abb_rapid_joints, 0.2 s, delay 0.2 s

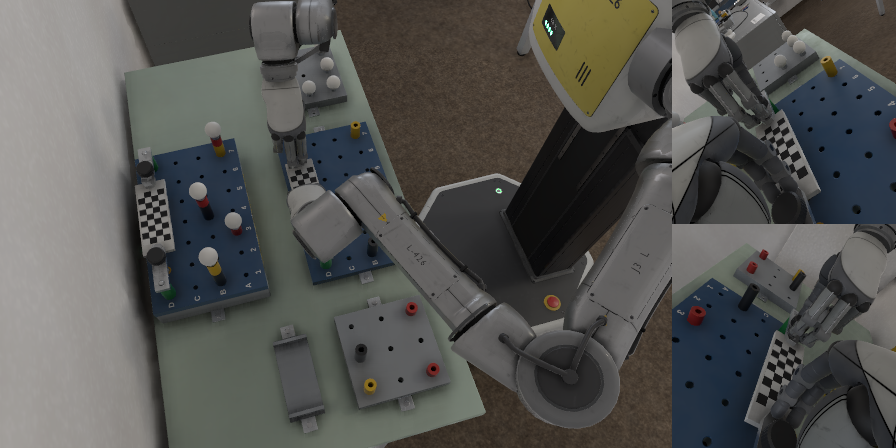R joints 55 52 -63 115 78 -54 -12, 571 -88 84, 1 -2 -100, 16 99 -2, 38, tips 14 24 134, 25 77 135, 7 78 135, -11 44 68. L joints 58 52 -64 112 86 -55 -22, 573 96 85, -1 2 -100, -6 100 2, 38, tips 14 -24 134, 26 -77 135, 7 -79 135, -11 -44 68. Torso joints 729. Base. Camera 656 526 946, -12 -44 -89, -96 26 0
T_ROB_R: MoveAbsJ [55.0,51.8,-63.3,115.1,77.7,-53.7,-12.2], vmax, fine, tool0;
T_ROB_R: g_MoveTo 37.8;
T_ROB_R: Set_thumb [14.2,23.6,133.8];
T_ROB_R: Set_index [25.5,77.4,135.4];
T_ROB_R: Set_middle [6.9,77.8,135.4];
T_ROB_R: Set_ring [-10.6,44.3,67.6];
T_ROB_L: MoveAbsJ [57.5,52.4,-64.3,112.2,86.5,-54.5,-22.2], vmax, fine, tool0;
T_ROB_L: g_MoveTo 37.6;
T_ROB_L: Set_thumb [14.2,-24.0,133.9];
T_ROB_L: Set_index [26.0,-76.8,135.4];
T_ROB_L: Set_middle [6.9,-78.7,135.2];
T_ROB_L: Set_ring [-10.7,-44.2,68.0];
Set_torso [728.8];
Set_base [0.0,0.0,0.0];

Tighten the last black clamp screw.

T_ROB_R: MoveAbsJ [64.7,41.3,-62.7,93.4,110.3,-81.0,-75.8], vmax, fine, tool0;
T_ROB_R: g_MoveTo 35.9;
T_ROB_R: Set_thumb [14.4,24.2,133.8];
T_ROB_R: Set_index [25.3,76.3,135.4];
T_ROB_R: Set_middle [6.9,75.5,135.5];
T_ROB_R: Set_ring [-10.6,43.9,70.8];
T_ROB_L: MoveAbsJ [41.4,45.6,-56.8,124.7,34.1,-71.9,46.3], vmax, fine, tool0;
T_ROB_L: g_MoveTo 35.6;
T_ROB_L: Set_thumb [14.6,-24.0,133.8];
T_ROB_L: Set_index [26.0,-74.9,135.4];
T_ROB_L: Set_middle [6.9,-75.6,134.7];
T_ROB_L: Set_ring [-10.8,-43.7,71.0];
Set_base [0.0,-0.1,0.0];
